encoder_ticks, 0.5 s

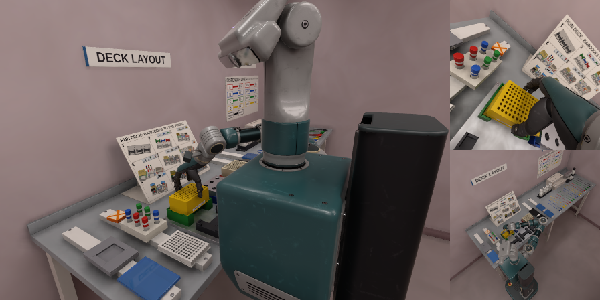R joints 97 73 -94 134 61 -74 65, 457 -202 101, 0 0 -100, 100 0 0, 80, tips 15 0 124, 24 95 125, 6 95 125, -11 43 56, -22 42 51. Torso joints 597. Base. Camera -66 356 489, 52 -80 -30, -84 -54 -4
3154,2878,984,3571,2740,1209,2792,80,15,0,124,24,95,125,6,95,125,-11,43,56,-22,42,51,597,0,0,2048

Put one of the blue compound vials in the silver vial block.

3191,2872,1023,3564,2800,1168,2769,96,16,-12,123,24,106,124,6,107,125,-10,40,62,-21,38,57,597,0,0,2048
